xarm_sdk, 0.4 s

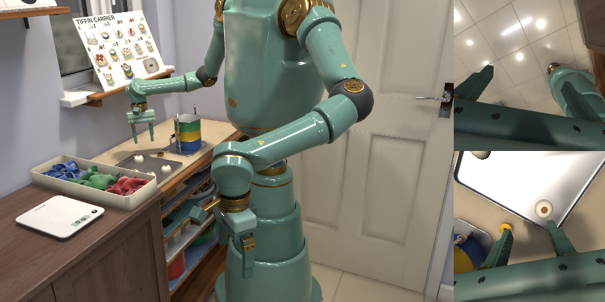R 362 -418 882, 1 16 -99, 99 -12 -1, 56. L 383 524 959, 0 0 -100, 0 -100 0, 110. Base. Camera 660 1142 1489, -36 -84 -40, -91 41 -3
right.set_servo_cartesian([362.2, -417.9, 881.9, -179.5, -9.2, 82.7])
right.set_gripper_position(430)
left.set_servo_cartesian([382.6, 524.0, 958.9, -180.0, 0.0, 0.0])
left.set_gripper_position(850)
base.move(0.0, 0.0, 0.0)

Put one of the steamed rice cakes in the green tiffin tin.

right.set_servo_cartesian([393.3, -408.3, 846.0, -180.2, -6.1, 61.0])
left.set_servo_cartesian([382.7, 523.8, 958.7, -180.0, 0.0, 0.1])
